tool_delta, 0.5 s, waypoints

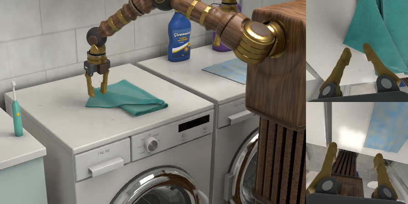R 293 591 1950, 0 100 0, 80 0 59, 100. L -205 716 1732, -4 100 6, 79 0 61, 34. Camera 1628, 0 40 92, 100 0 0

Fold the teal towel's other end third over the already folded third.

R500500500 L511485517500502499500
